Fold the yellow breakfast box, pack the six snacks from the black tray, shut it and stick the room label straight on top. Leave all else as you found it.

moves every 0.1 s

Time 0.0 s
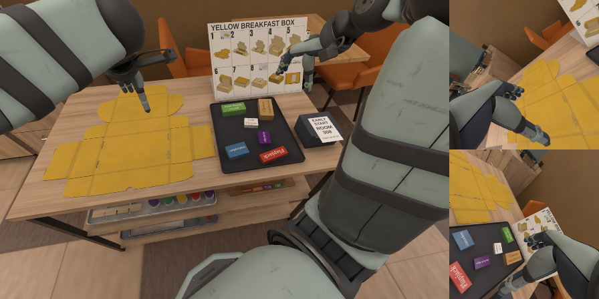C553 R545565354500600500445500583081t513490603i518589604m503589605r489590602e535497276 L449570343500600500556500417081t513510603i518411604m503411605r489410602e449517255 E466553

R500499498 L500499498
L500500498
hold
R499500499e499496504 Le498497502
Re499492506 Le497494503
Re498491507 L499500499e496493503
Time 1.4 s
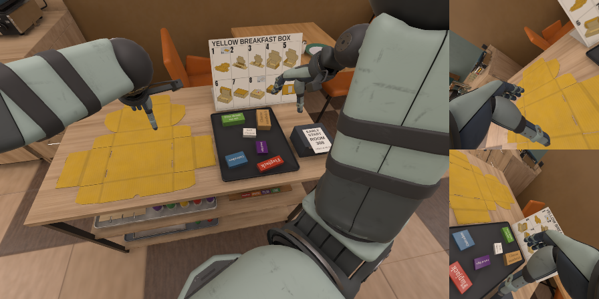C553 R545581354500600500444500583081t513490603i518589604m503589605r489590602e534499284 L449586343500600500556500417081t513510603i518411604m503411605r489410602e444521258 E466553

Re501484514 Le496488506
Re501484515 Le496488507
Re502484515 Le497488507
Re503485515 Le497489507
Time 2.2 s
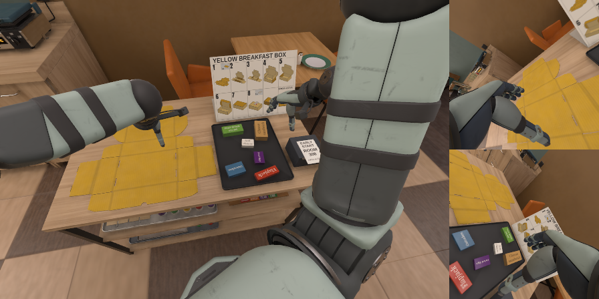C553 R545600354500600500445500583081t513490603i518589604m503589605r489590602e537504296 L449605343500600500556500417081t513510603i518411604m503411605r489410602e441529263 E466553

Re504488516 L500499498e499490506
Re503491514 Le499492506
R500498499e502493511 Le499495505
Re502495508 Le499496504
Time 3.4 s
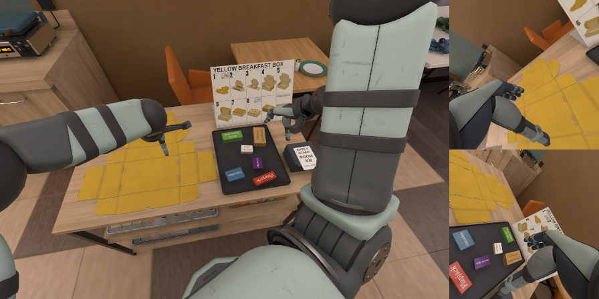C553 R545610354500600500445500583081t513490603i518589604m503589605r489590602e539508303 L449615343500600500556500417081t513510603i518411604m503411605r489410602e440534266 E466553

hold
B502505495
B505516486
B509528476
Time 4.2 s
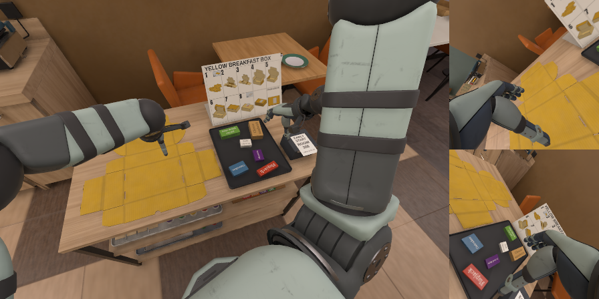C553 R545610354500600500444500583081t513490603i518589604m503589605r489590602e540508305 L448615343500600500556500417081t513510603i518411604m503411605r489410602e442534266 E466553

B523559447
B522559447
B520555450
B519551454
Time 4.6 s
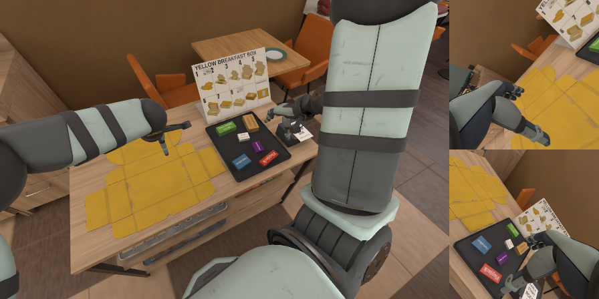C553 R546610354500600500445500583081t513490603i518589604m503589605r489590602e541508305 L449615343500600500556500417081t513510603i518411604m503411605r489410602e443534266 E466553

B516543462
B512534470
B507523480
B503511490
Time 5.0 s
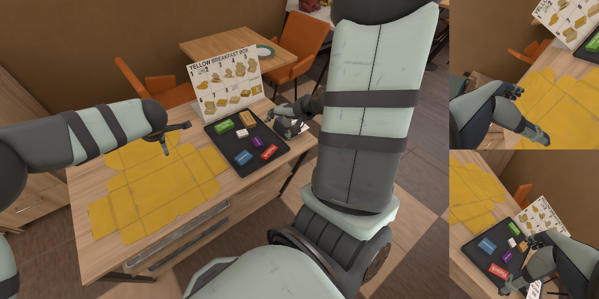C553 R546610354500600500445500583081t513490603i518589604m503589605r489590602e541508304 L449615343500600500555500417081t513510603i518411604m503411605r489410602e442534267 E466553

hold
hold
hold
hold
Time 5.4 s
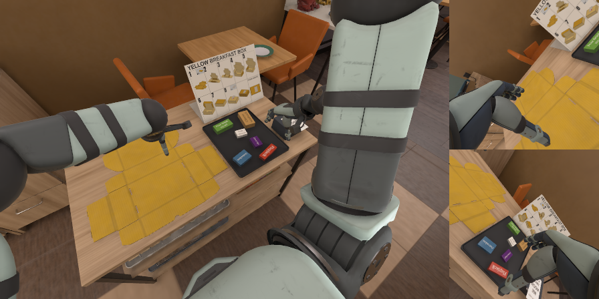C553 R545610354500600500445500583081t513490603i518589604m503589605r489590602e538508303 L449615343500600500555500417081t513510603i518411604m503411605r489410602e440534266 E466553

hold
hold
hold
hold
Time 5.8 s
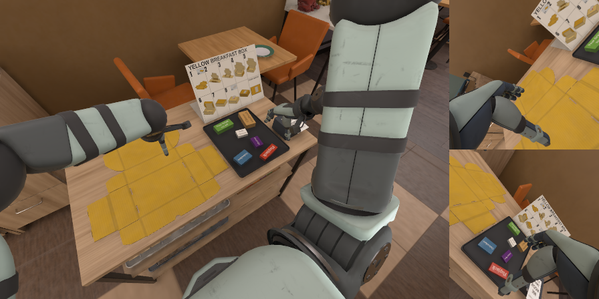C553 R545610354500600500445500583081t513490603i518589604m503589605r489590602e539508303 L449615343500600500556500417081t513510603i518411604m503411605r489410602e440534266 E466553

hold
hold
E512502
E539508
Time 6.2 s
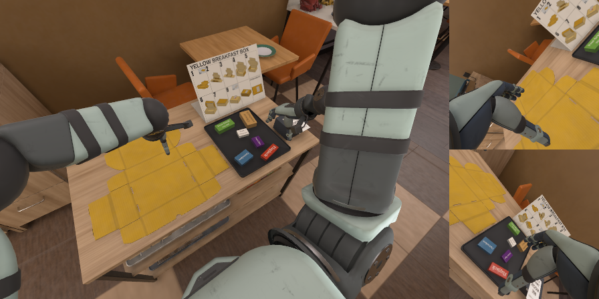C554 R548610352500600500447500585081t513490603i518589604m503589605r489590602e541508302 L451615344500600500553500415081t513510603i518411604m503411605r489410602e441534268 E468554

E572514
E598520
E605521
E593519
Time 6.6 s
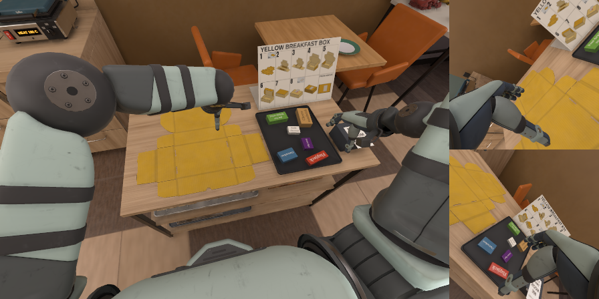C558 R592608326500600500484500599081t513490603i518589604m503589605r489590602e566507283 L500613356500600500516500401081t513510603i518411604m503411605r489410602e460532290 E491558

E563512
hold
hold
hold
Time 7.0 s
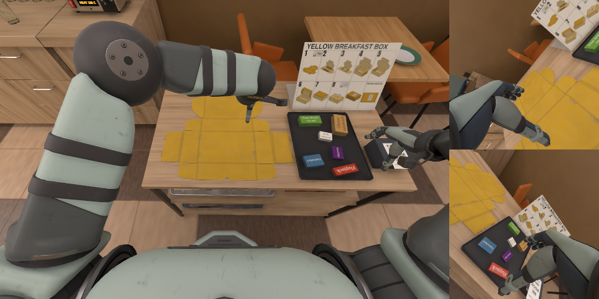C560 R606608311500600500500500600081t513490603i518589604m503589605r489590602e573506272 L520613355500600500500500400081t513510603i518411604m503411605r489410602e471532296 E500560

hold
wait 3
R499500499
R498503501499499499500
R497507503498498499500e502504506
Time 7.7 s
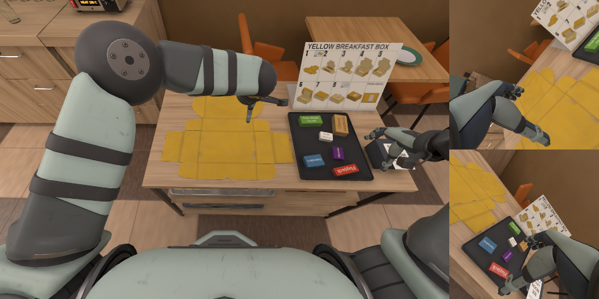C560 R606609311501600499499501600081t513490603i518589604m503589605r489590602e573507273 L520613355500600500500500400081t513510603i518411604m503411605r489410602e471532296 E500560

R496511506497496499500e504506507
R495516509495495498500e504508511
R493520512494494497500e504511514
R491523515495493497500e505513515
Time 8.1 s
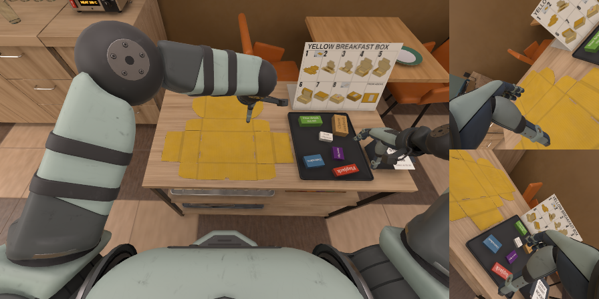C560 R604617316504600491491509599081t513490603i518589604m503589605r489590602e575510277 L520613355500600500500500400081t513510603i518411604m503411605r489410602e471532296 E500560

R488526518495493497500e506515516
R485528521495492497500e506517518
R482530523495492497500e506519519
R478531525496492497500e506522519
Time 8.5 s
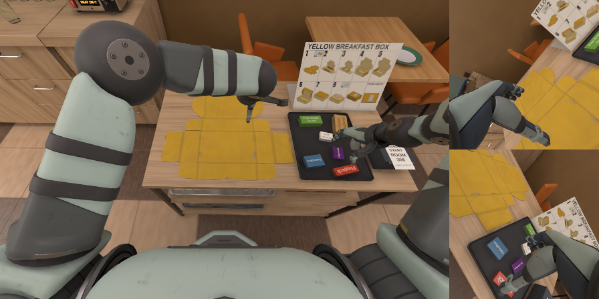C560 R598630325509598484480517596081t513490603i518589604m503589605r489590602e578517284 L520613355500600500500500400081t513510603i518411604m503411605r489410602e471532296 E500560

R475530528498492497500e507523518
R471529530499493497500e507524518
R468527531500495498500e507526517
R466524531502496499500e507527516
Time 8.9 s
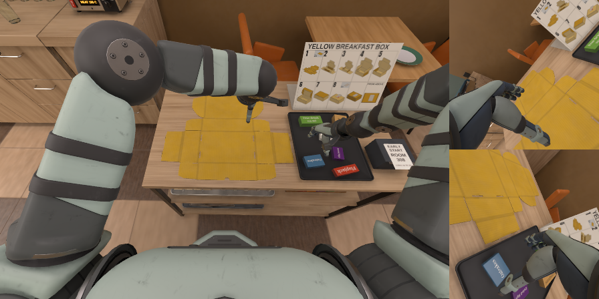C560 R586643339514598484471520594081t513490603i518589604m503589605r489590602e581527292 L520613355500600500500500400081t513510603i518411604m503411605r489410602e471531296 E500560

R465520531503498500500e507528514
R466516531503500500500e506528513
R467512530503502501500e506528512
R470508528503504502500e506527510
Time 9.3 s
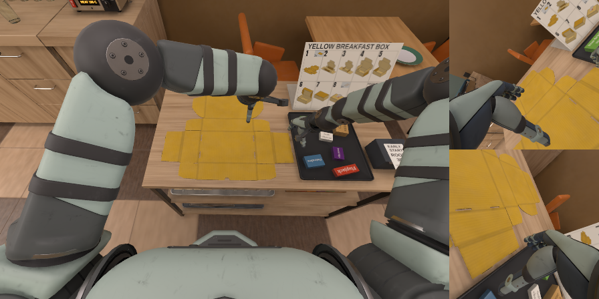C560 R571650353513598487472516595081t513490603i518589604m503589605r489590602e583538297 L520613355500600500500500400081t513510603i518411604m503411605r489410602e471531296 E500560

R474504525503506502500e506526508
R479501522503507502500e506524506
R484499520503508503500e506523505
R488498517502509503500e505522504
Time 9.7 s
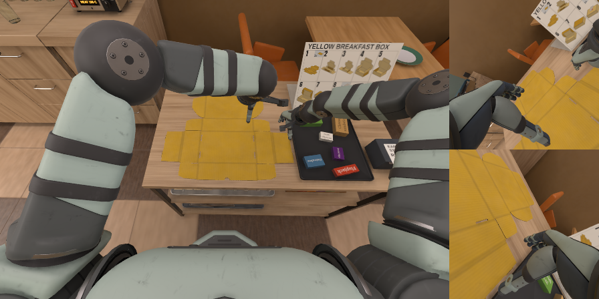C560 R563651363508599490483511598081t513490603i518589604m503589605r489590602e586548299 L520613355500600500500500400081t513510603i518411604m503411605r489410602e471531296 E500560

R492497514501509503500e504519503
R495496511500508503500e504517502
R498496509500508502500e503516502
R499497506500508502500e502515502
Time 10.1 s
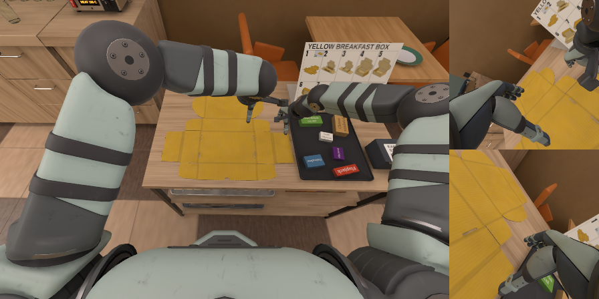C560 R561650368503599489495511599081t513490603i518589604m503589605r489590602e589555300 L520613355500600500500500400081t513510603i518411604m503411605r489410602e471531296 E500560

R501498504499506502500e501510501
R501498503499505501500e500508501
R500498501
R500499500500501500500
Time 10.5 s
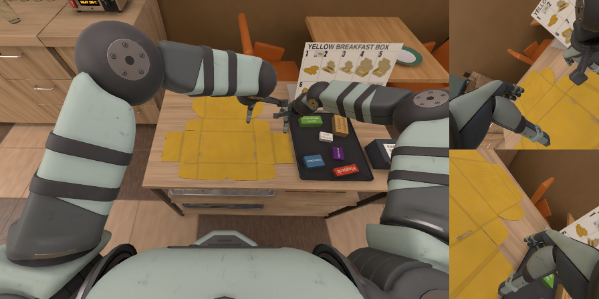C560 R562650369500599488501512599081t513490603i518589604m503589605r489590602e589559300 L520613355500600500500500400081t513510603i518411604m503411605r489410602e471532296 E500560

hold
hold
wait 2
R498498498
R498497498
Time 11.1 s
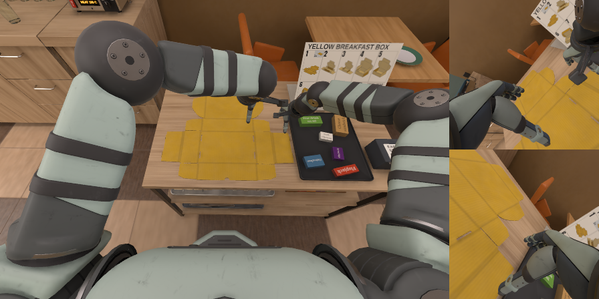C560 R562650369500599488501512599081t513490603i518589604m503589605r489590602e589559300 L520613355500600500500500400081t513510603i518411604m503411605r489410602e471532296 E500560

R498497498
hold
hold
R500500499 L479509503499500500500
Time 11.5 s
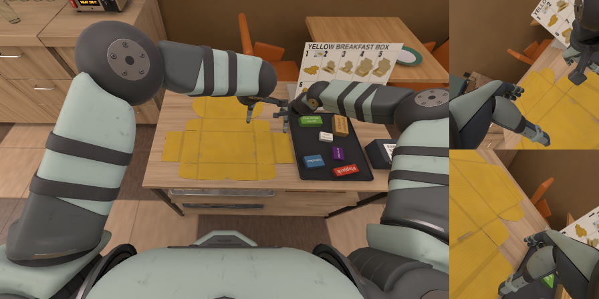C560 R562649369500599488501512599081t513490603i518589604m503589605r489590602e590558300 L520613355500600500500500400081t513510603i518411604m503411605r489410602e471532296 E500560

L460519508498500500500
L451524510
L450525509498500499500
R500500498 L451524509497501500500
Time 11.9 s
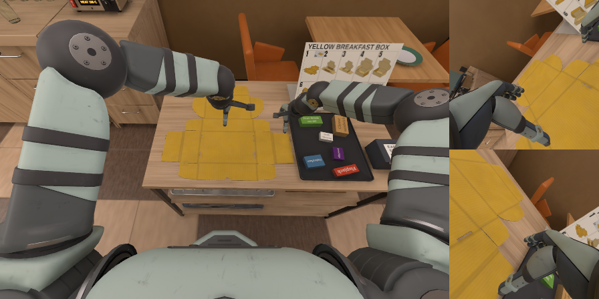C560 R562650369500599488501512599081t513490603i518589604m503589605r489590602e590558300 L501623359500600497500497400081t513510603i518411604m503411605r489410602e457534301 E500560

L452523510
L453523510498500500500
R500500499500501500500 L452525509498500500500
R499501499 L451525509498500500500e467520505
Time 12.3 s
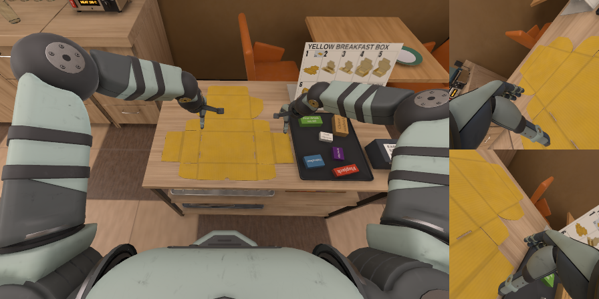C560 R562650369500599488502512599081t513490603i518589604m503589605r489590602e590559300 L478635364500600493499493400081t513510603i518411604m503411605r489410602e443539303 E500560

L451524509498500499500e468520503
L451524509498500499500e473519502
R500500499 L453525509498501500500e477521502
R500506499 L456528509498501500500
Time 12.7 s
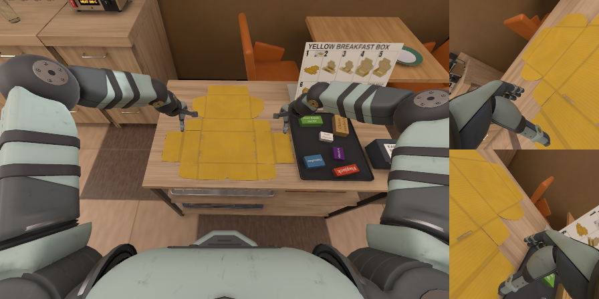C560 R562651369500599488502512599081t513490603i518589604m503589605r489590602e590559300 L458646368500599489498489401081t513510603i518411604m503411605r489410602e430546304 E500560

R499514499 L461533509498500500500
R499528499 L474542505
R499538499 L488545501
R500527499 L497529499
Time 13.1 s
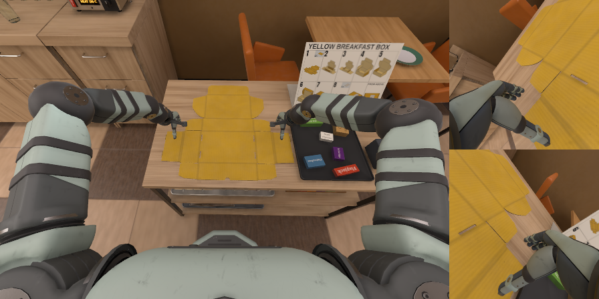C560 R562663369500599487502513599081t513490603i518589604m503589605r489590602e588566302 L448664370500599487498487401081t513510603i518411604m503411605r489410602e428560306 E500560

R500508499501500500500 L500509499
hold
hold
R500499499
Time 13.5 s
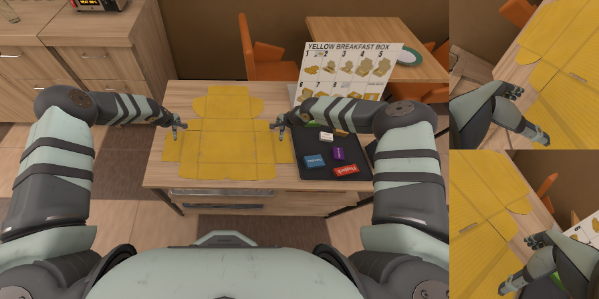C560 R562664369500599488502512599081t513490603i518589604m503589605r489590602e587567302 L448665370500599488499488401081t513510603i518411604m503411605r489410602e428562307 E500560

hold
R500500500
R501500500
hold
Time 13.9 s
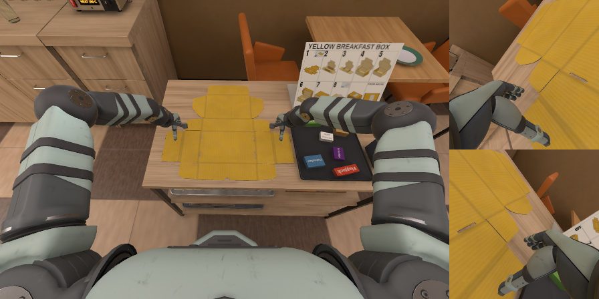C560 R562664369500599488502512599081t513490603i518589604m503589605r489590602e587568302 L448665370500599488499488401081t513510603i518411604m503411605r489410602e428562306 E500560

hold
hold
R500508497 L501507500
R499517496 L503516500
R498521496 L504521499
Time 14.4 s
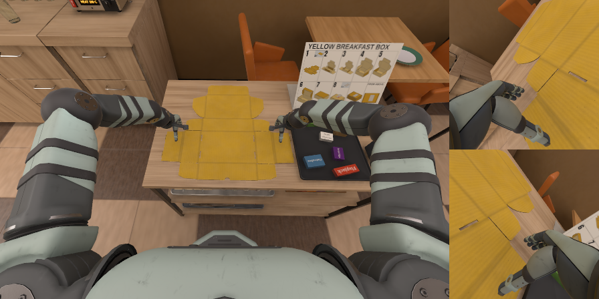C560 R562668369500599488502512599081t513490603i518589604m503589605r489590602e586570303 L449668371500599488499488401081t513510603i518411604m503411605r489410602e429565307 E500560

R498519496 L503519498
R497511491 L502511492
R497503484 L502503484
R498500476e514499493 L501500475
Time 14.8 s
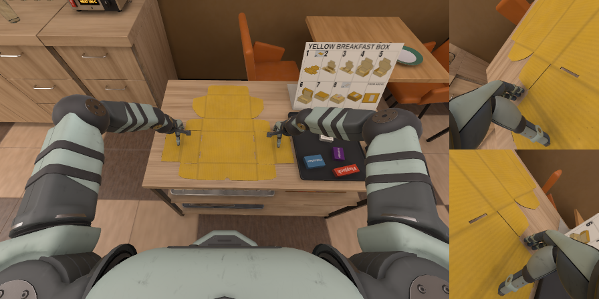C560 R561674366500599488502512599081t513490603i518589604m503590605r489590602e586573302 L450673369500599488499488401081t513510603i518411604m503409605r489410602e430568307 E500560

R498500470 L499500470
R499500467 L498500467
R498500466 L498499467m500502501e486492495
R498501466 L498499467e485496495
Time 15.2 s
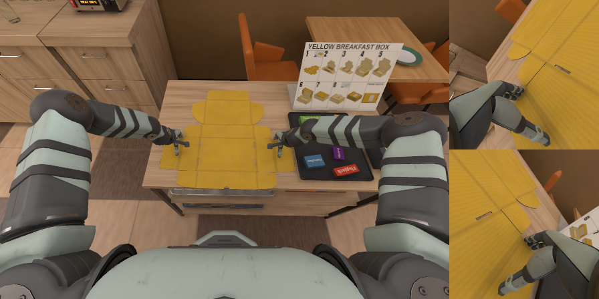C560 R560674352500599489502511599081t513490603i518590604m503591605r489590602e594571298 L450674355500599489499489401081t513510603i518410604m503409605r489410602e424564305 E500560

R498501465m500498500 L498500467499501500500e488495495
R498500465 L499500468m500502500e491495496
R498500465m500497501 L499500467
R499500466499501500500 L498500467m500503500
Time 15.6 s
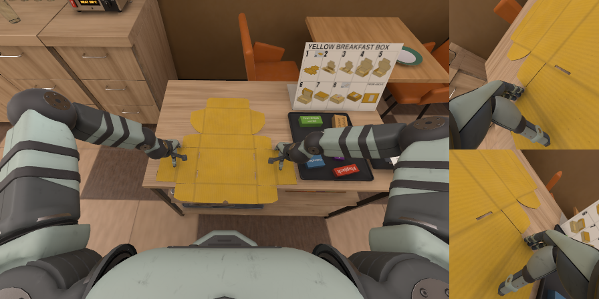C560 R560674338500599489502511599081t513490603i518590604m503590605r489590602e600570294 L449674341500599488498488401081t513510603i518411604m503410605r489410602e418561303 E500560

R499500468 L498500468
R499500474 L498500475
R498498482500499500500 L499497484
R496485490500496501500i500499500 L498487496501499498500m500501500
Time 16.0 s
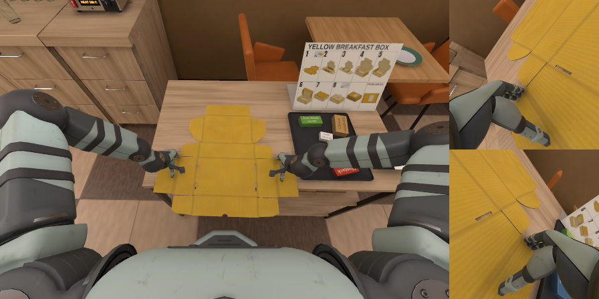C560 R559674327500599489502511599081t513490603i518589604m503589605r489590602e603569292 L449673331500599488498488401081t513510603i518411604m503412605r489410602e416560302 E500560

R493473493499493502500e511486491 L496478506502498496500m500499500
R488480489500489502500m500501500e510492491 L495481510504497493500
R484493483500485502500i500501500 L496490512505496491500
R482500481500483502500 L496496513506496490500
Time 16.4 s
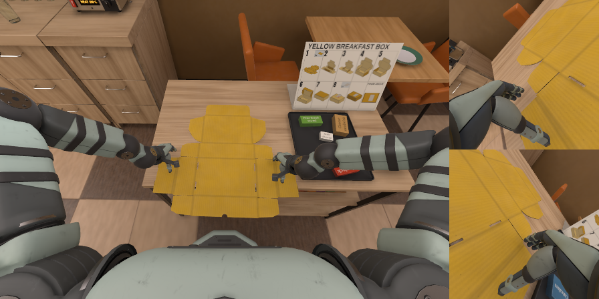C560 R554666322499599488486512598081t513490603i518589604m503589606r489590602e607565288 L447666335510599494501493400081t513510603i518411604m503411605r489410602e409556298 E500560

R481502481500482502500 L496499512506496489500
R481502480500482503500 L495500512506495489500
R481501479500483503500 L495500512507495489500
R480501479500483503500 L496500511507496489500
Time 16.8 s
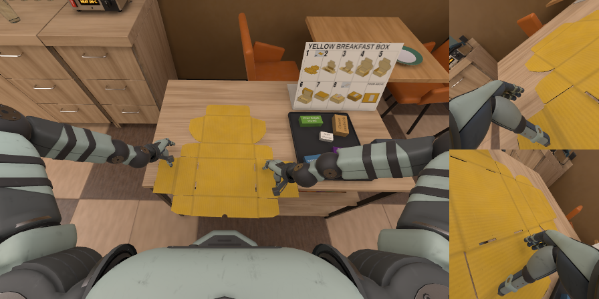C560 R546667313499599488460511591081t513489603i518589604m503589606r489590602e608567287 L446666341526596504508502400081t513510603i518411604m503411605r489410602e402561293 E500560

R479502480500483503500 L496499511506496489500
R480502480500483503500 L496499512506495490500
R481502480500483503500 L496500513506495490500
R481502479500483502500 L497500513507495489500
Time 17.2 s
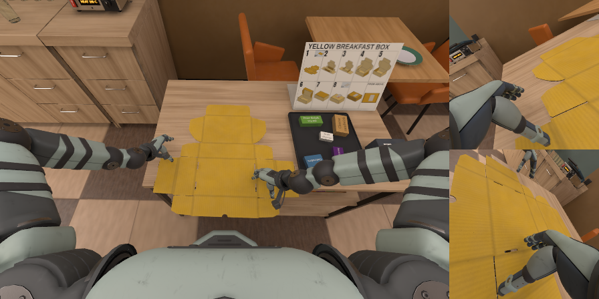C560 R537668305498599488437508578081t513489603i518589604m503589606r489590602e607569288 L445665347540591514515509402081t513510603i518411604m503411605r489410602e399567291 E500560

R481503479500482502500 L496500512507495489500
R482503480500483503500 L496500511506496489500
R481502480500483503500e494509505 L496499512506496489500
R481501481500483503500e491507507 L497499512507495489500
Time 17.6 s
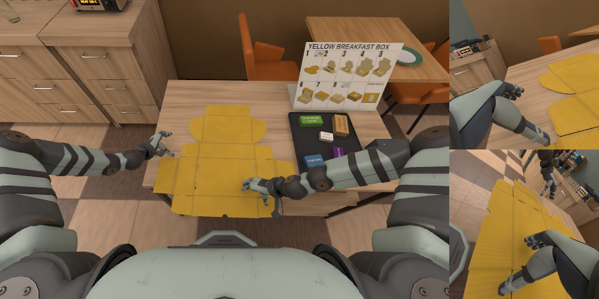C560 R529669296498599487419506558081t513489603i518589604m503589606r489590602e604572291 L443665353553581526524515404081t513510603i518411604m503411605r489410602e398574289 E500560

R481501480500483503500 L497500512507495490500
R481501481501483503500 L497500512506495490500
R481501481500482503500 L497500512506495489500
R481500481500482502500 L497500513506496489500
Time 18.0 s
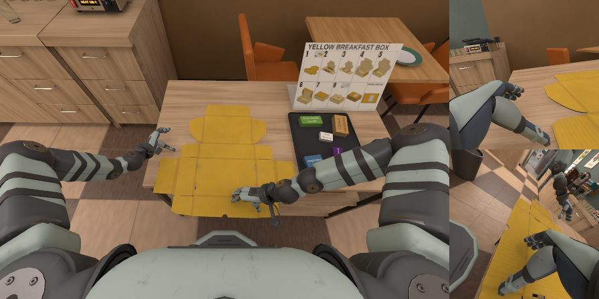C560 R520670288497599487406502535081t513489603i518589604m503589606r489590602e598575296 L442666359563569537534519408081t513510603i518411604m503411605r489410602e399583289 E500560

R483501482500484502500 L497501512506496490500
R489500489500491502500 L498500507504497494500
R496500496500497501500
hold
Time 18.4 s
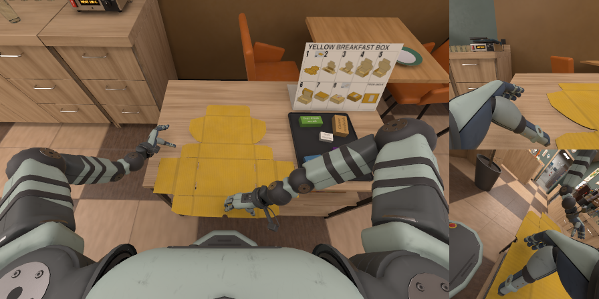C560 R515670283497599487402500520081t513489603i518589604m503589606r489590602e593576299 L441666363567560543539521410081t513510603i518411604m503411605r489410602e401588288 E500560

hold
R501499499
hold
L501499499
L501498498
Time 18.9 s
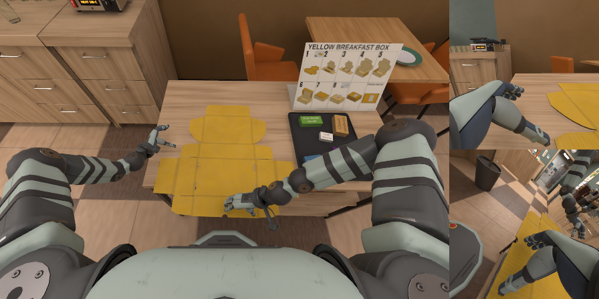C560 R515670283497599486402500520081t513489603i518589604m503589606r489590602e593576299 L442666363567560543539521410081t513510603i518411604m503411605r489410602e401588289 E500560

hold
hold
hold
R499501502 L502501504
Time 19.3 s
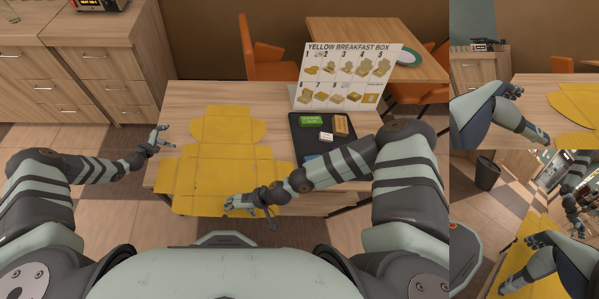C560 R515670283497599486402500520081t513489603i518589604m503589606r489590602e593576299 L442666363567560543539521410081t513510603i518411604m503411605r489410602e400588289 E500560

R499503504500501500500 L503502508
R500509502 L503504506500501500500
R501515500 L501505501
R501516499 L501506498
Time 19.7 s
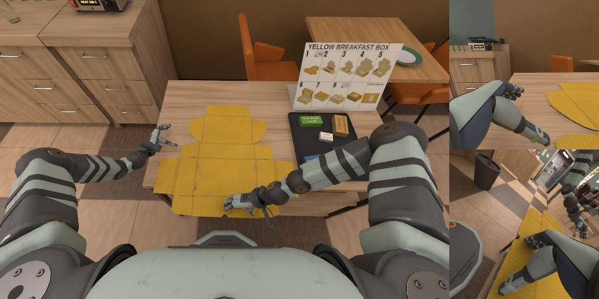C560 R515675284497599486402500521081t513489603i518589604m503590606r489590602e592578299 L442668365568560542538521410081t513510603i518411604m503411605r489410602e403590289 E500560

R500514500 L501506498
R500513501 L500506499
R501512501 L500506499
R501507500 L500506499
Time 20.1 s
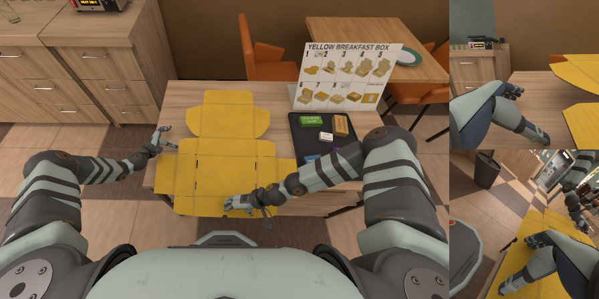C560 R515680285497599486402500521081t513489603i518589604m503590606r490590602e590583299 L442671365568560543538521410081t513510603i518411604m503411605r489410602e404593290 E500560

L502506499
L510503499
L519500498
L524499498e506503504
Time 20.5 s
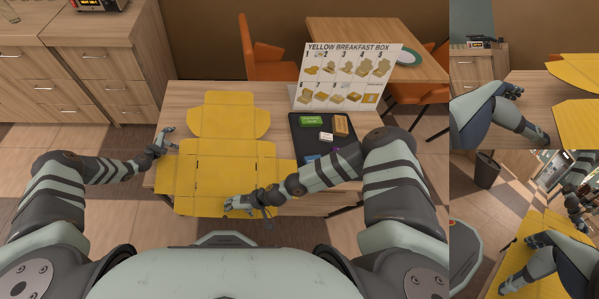C560 R515680285497599487402499521081t513489603i518589604m503590606r491590602e590583299 L448672365568560542538520410081t513510603i518411604m503411605r489410602e406594291 E500560

R501500500 L524499498
R500494499r498500500 L515499498
R500487499e505492499
R500481503
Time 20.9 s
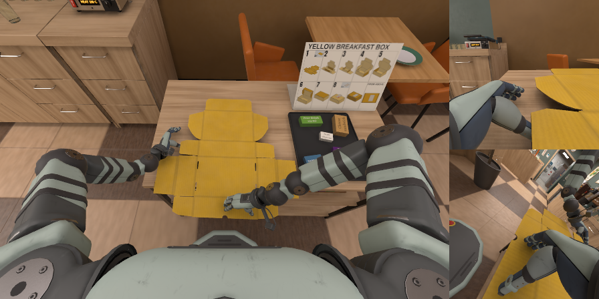C560 R515676285497599487402500521081t513489603i518589604m503590606r489590602e591581299 L453672364567560543538521410081t512510603i518411604m503411605r489410602e408594291 E500560

R501479510501500499500
R502485527503499499500
R502493543505499499500r501500500
R503496549505499499500
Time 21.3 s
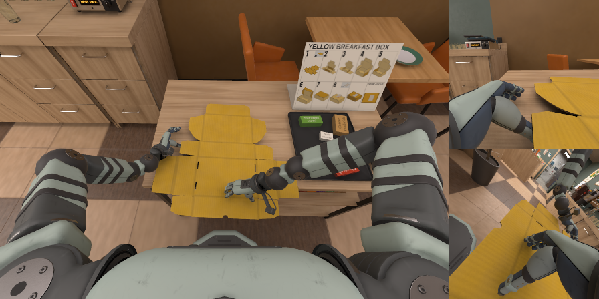C560 R516671299498600492402500520081t513490603i518589604m503590606r489590602e591573300 L453672364567560543538521410081t512510603i518411604m503411605r489410602e408595292 E500560

R504495549505498499500
R504495547505498499500e493492504
R503498544505499499500e492498504
R502505536504500500500
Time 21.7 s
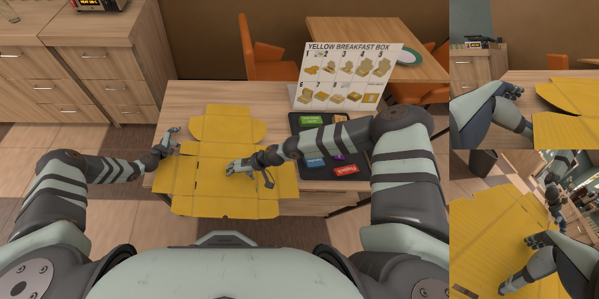C560 R517670320500600499402500518081t513490603i518589604m503590606r490590602e588570302 L453672364567560543538521410081t512510603i518411604m503411605r489410602e408595291 E500560

R502512526503500500500
R502518515
R502519507 Lt501501500
R501512502
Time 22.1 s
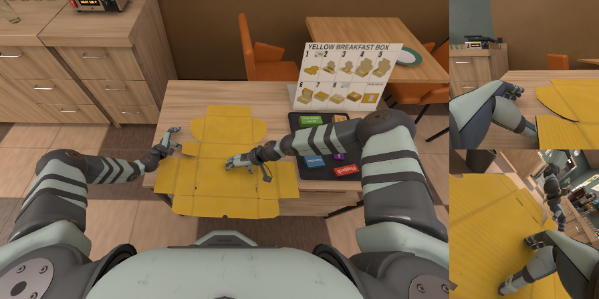C560 R517675327498600501402497517081t513489603i518589604m505589604r490590602e584574304 L453672364567560543538521410081t512511603i518411604m503411605r489410602e408595292 E500560

hold
R503509500499500497500
Rm498501501
R503509499m497501501
hold
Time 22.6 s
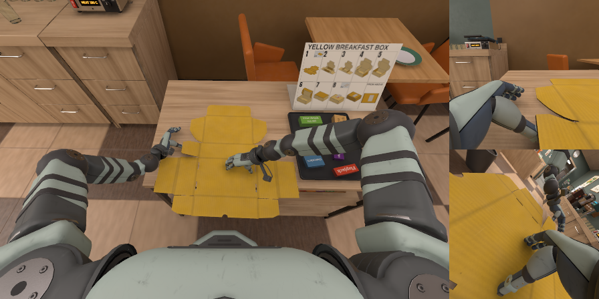C560 R517675327497600501401497517081t514489603i518589604m505589604r490590602e584575304 L453672365567560543538521410081t512511603i518411604m503411605r489410602e408595292 E500560

Rt499501500
Rm496501502 L500500501
hold
Rt498502501m495501502 Lt501500500
